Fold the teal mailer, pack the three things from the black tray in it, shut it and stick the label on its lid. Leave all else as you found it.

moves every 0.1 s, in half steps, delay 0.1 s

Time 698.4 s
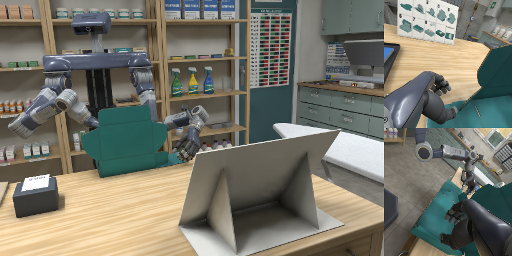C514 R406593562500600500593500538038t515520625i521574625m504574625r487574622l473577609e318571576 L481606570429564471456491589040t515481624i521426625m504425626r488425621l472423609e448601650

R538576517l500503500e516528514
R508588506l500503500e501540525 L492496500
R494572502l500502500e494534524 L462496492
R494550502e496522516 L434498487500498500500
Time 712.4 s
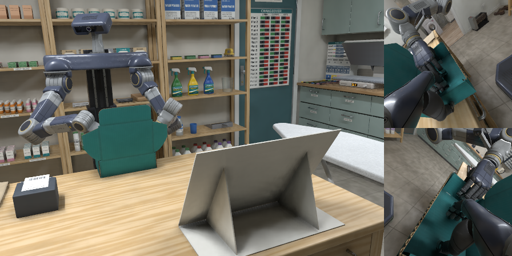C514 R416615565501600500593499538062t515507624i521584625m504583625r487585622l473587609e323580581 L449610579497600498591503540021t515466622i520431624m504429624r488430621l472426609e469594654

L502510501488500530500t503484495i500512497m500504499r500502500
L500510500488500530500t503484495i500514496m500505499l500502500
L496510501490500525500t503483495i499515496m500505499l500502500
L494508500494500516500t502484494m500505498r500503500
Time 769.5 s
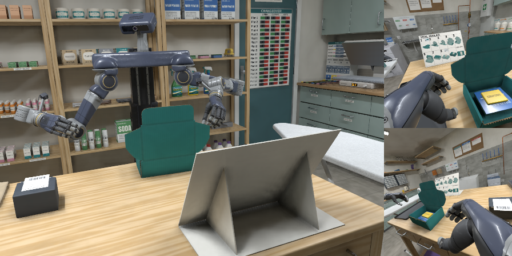C514 R375575568581552527545474415050t515514624i521579626m504579626r488580622l472581610e345593639 L514577583456584467461515591044t515483625i521424625m504423625r487422622l473421609e561553694

hold
hold
hold
hold
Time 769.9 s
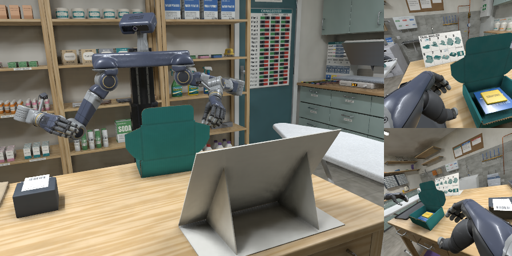C514 R374575569581551527545474415050t515514624i521579626m504579626r488580622l472581610e345593639 L513577584456584467461515591044t515483625i521424625m504423625r487422622l473421609e561553694

hold
R527500478503508497500 L509498487495498512500
R554502454509514493500t500505500i500496500m500495500r500496500l500497500 L517498470492498523500t500499500r500503500l500502500
R566504445510516491500i500498500m500498500r500495500l500496500 L523502463489498526500t500494499i500503500m500502500
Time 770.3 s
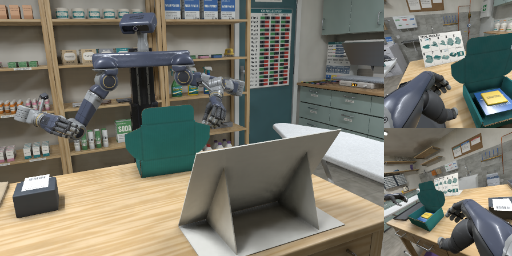C514 R377575566582550526543475413050t515514624i521579626m504579626r488580622l472581610e346593639 L514577582453582466460515590044t515483625i521424625m504423625r487422622l473421609e560554694

R565504443510518491500t500510499i500495499m500497499 L522504461489498526500t500498500i500502500l500502500
R566502445508518492500t500501500i500498500m500498500 L519502464489496528500t500496500i500502500
R566500446508518492500t500506499i500495499m500496499 L518502468489496528500t500502500e487534489
R567500442510518491500t500498500i500501500m499500500 L518502468489496526500e486532485
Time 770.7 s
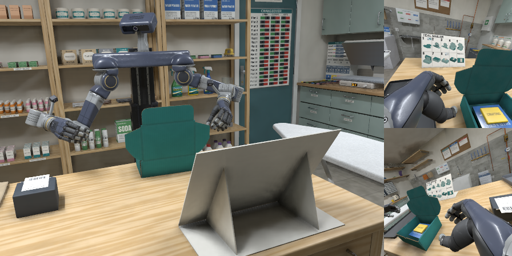C514 R392576553588543519531479407039t515522624i521575625m504576625r488575622l472578610e351595635 L518577573439567459455513589039t515480625i521426625m504425625r487425622l473423609e558562692

R568502438510518491500i500501500m499500500 L521500465489496526500t500502500e482536480
R568504438510518491500i500502501m500501501 L521500463489498526500e479542477
R567502442508518492500 L519502464489498526500
R566498445508518492500m501500500e516494475 L513502463489496526500
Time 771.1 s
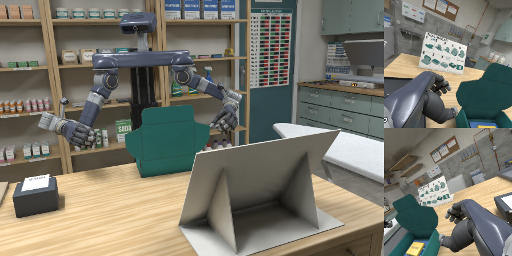C514 R407576539593536511518485403040t515520624i521575625m503575625r488575622l472578610e356595630 L522577565428550453451511587040t515481624i521426625m504425625r487425622l473423609e554570689

R566496446508518492500i500499500 L503500464490496525500
R572496459507516494500 L487500466493498519500
R576498473505510496500 L473500470495498514500
R565498488503506497500 L464498475
